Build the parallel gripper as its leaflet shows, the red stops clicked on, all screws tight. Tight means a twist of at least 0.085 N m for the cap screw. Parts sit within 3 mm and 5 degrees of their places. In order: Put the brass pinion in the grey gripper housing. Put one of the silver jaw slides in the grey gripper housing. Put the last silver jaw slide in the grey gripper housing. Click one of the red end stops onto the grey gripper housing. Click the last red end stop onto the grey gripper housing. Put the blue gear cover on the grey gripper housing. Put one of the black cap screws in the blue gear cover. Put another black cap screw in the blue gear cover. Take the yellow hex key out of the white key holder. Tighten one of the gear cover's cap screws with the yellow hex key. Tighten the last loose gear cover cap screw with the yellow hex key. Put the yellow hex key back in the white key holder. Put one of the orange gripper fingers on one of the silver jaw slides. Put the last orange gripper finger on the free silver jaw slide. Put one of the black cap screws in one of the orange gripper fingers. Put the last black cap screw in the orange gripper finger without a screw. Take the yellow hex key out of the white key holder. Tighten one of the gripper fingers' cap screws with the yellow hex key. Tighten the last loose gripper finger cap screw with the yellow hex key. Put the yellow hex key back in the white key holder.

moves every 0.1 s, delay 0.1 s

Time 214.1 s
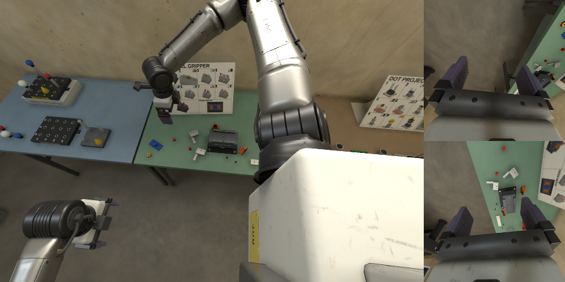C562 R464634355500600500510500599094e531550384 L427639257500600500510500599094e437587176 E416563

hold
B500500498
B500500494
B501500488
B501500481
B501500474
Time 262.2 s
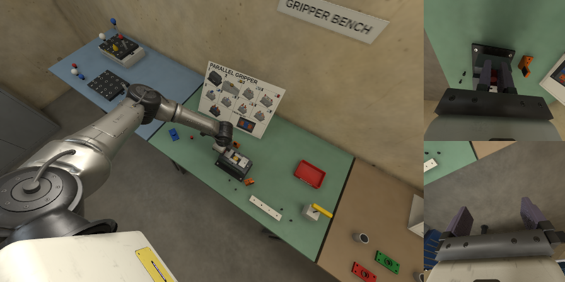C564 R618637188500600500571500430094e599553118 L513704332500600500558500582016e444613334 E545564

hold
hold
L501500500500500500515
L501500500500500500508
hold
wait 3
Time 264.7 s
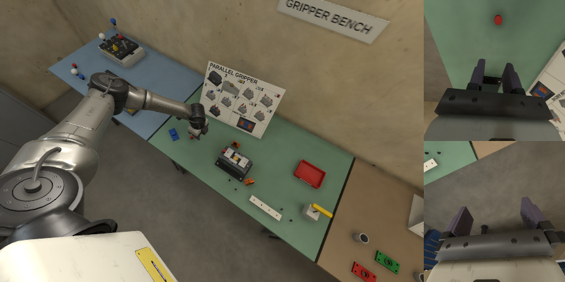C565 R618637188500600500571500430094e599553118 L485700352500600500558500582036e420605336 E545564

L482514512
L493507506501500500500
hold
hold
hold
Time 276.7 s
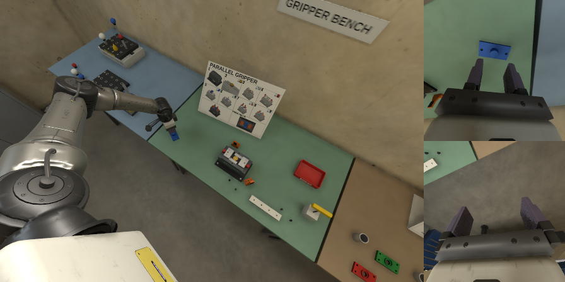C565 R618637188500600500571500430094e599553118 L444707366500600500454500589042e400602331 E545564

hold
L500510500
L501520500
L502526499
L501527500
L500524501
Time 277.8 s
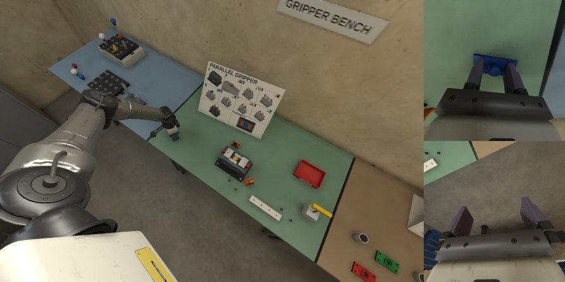C565 R618637188500600500571500430094e599553118 L445724366500600500455500589042e409614329 E545564

hold
hold
L500500501500499500468
hold
hold
hold
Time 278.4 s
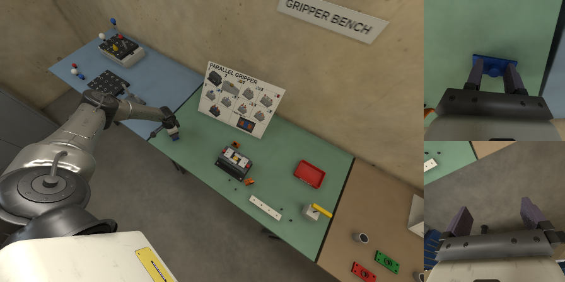C565 R618637188500600500571500430094e599553118 L445724367500600500454500589041e410614329 E545564

hold
hold
hold
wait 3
L501496500
L502491499500501500500
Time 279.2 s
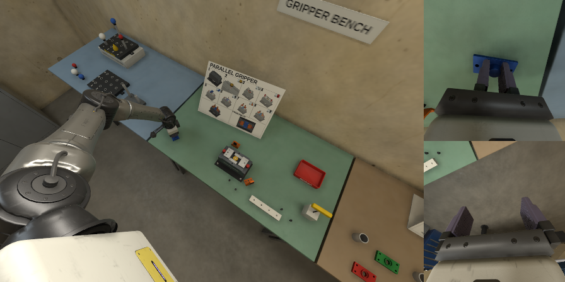C565 R618637188500600500571500430094e599553118 L445724366500600500454500589021e410614329 E545564

L508485496500504500500
L517481491500506500500
L530478485500510500500
L541477479500515500500
L549478474500518500500
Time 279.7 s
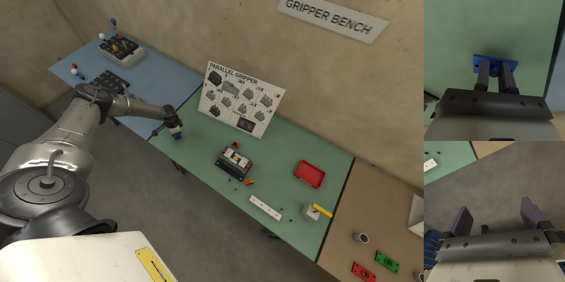C565 R618637188500600500571500430094e599553118 L452716363500600500462500593021e408609331 E545564

L552478472499519500500
L554477471499520500500
L554477471500520500500
L554477470500519500500e529499508
L554477469500519500500
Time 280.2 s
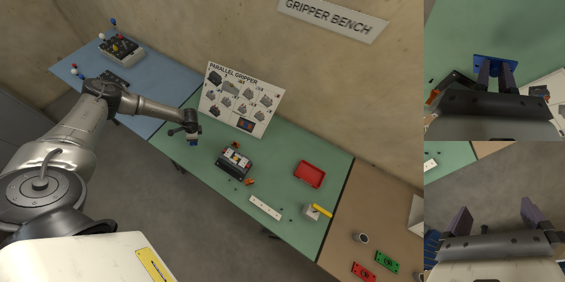C564 R618637188500600500571500430094e599553118 L479704348500600500497500600021e416607334 E545564

L555478471500520500500
L554480471499520500500
L554484470499520500500
L553489471500519500500
L550495473500518500500
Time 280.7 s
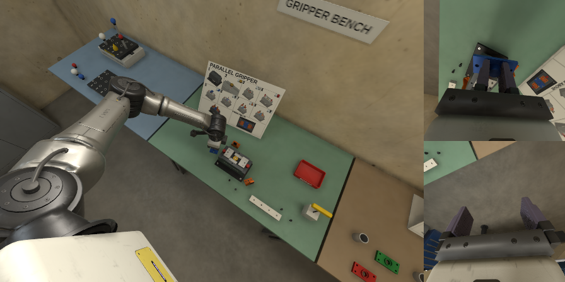C565 R618637188500600500571500430094e599553118 L508693332500600500533500594021e436608337 E545564

L545499476500517500500
L533504482500513500500
L522508488500508500500
L511511494500504500500
L504511498
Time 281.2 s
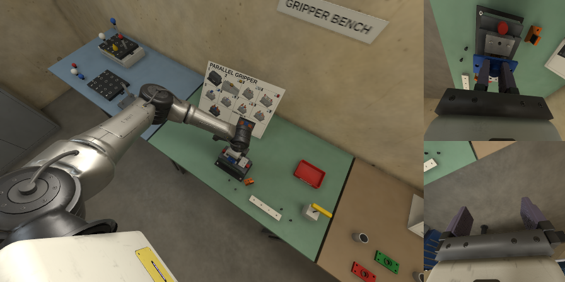C565 R618637188500600500571500430094e599553118 L529693321499600500556500583021e456613333 E545564

L500510500
L500508500
L500505500
L500503500
L500502501
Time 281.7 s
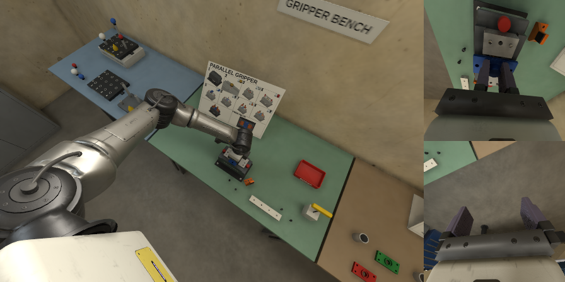C565 R618637188500600500571500430094e599553118 L530698320499600500557500582021e458615331 E545564

hold
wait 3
L500500500
L500501500
L500503500
L500503499
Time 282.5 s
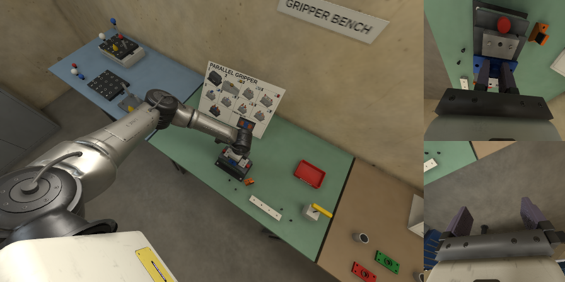C565 R618637188500600500571500430094e599553118 L530699321499600500557500582021e458615331 E545564

L500502499
hold
hold
hold
L500500500500500500514
L500500500500500500510
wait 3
